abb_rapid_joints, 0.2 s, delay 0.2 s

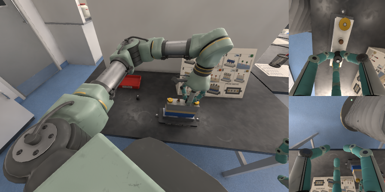R joints 94 45 -60 133 -121 145 126, 326 -205 1032, 0 0 -100, 0 100 0, 41, tips 0 -29 146, 24 14 146, -24 14 146. L joints 94 24 -78 102 -129 128 103, 465 77 974, -1 0 -100, 35 94 0, 17, tips 0 18 146, 11 -9 145, -14 -11 146. Torso joints 295. Base. Head 37 46. Camera 88 47 1332, 56 42 -72, 60 -80 0
T_ROB_R: MoveAbsJ [94.4,45.5,-59.7,133.3,-121.3,145.1,125.9], vmax, fine, tool0;
T_ROB_R: g_MoveTo 40.5;
T_ROB_R: Set_thumb [0.0,-28.7,146.2];
T_ROB_R: Set_index [24.3,14.0,146.4];
T_ROB_R: Set_middle [-24.3,14.0,146.4];
T_ROB_L: MoveAbsJ [94.0,24.0,-78.5,102.3,-128.8,127.8,103.5], vmax, fine, tool0;
T_ROB_L: g_MoveTo 17.0;
T_ROB_L: Set_thumb [0.0,17.8,146.2];
T_ROB_L: Set_index [10.5,-9.2,145.3];
T_ROB_L: Set_middle [-13.7,-11.3,146.5];
Set_torso [295.4];
Set_base [0.0,0.0,0.0];
Set_head [36.8,45.8];

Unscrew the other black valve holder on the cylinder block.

T_ROB_R: MoveAbsJ [94.4,45.3,-59.7,133.3,-121.3,145.1,126.0], vmax, fine, tool0;
T_ROB_R: g_MoveTo 40.8;
T_ROB_R: Set_thumb [0.0,-28.9,146.2];
T_ROB_R: Set_index [24.5,14.2,146.5];
T_ROB_R: Set_middle [-24.5,14.2,146.5];
T_ROB_L: MoveAbsJ [89.6,22.9,-72.0,101.9,-139.0,137.6,149.8], vmax, fine, tool0;
T_ROB_L: g_MoveTo 2.0;
T_ROB_L: Set_thumb [0.0,4.8,140.1];
T_ROB_L: Set_index [5.4,-5.2,142.2];
T_ROB_L: Set_middle [-2.5,9.0,136.5];
Set_base [0.2,0.2,0.0];
Set_head [36.7,45.8];
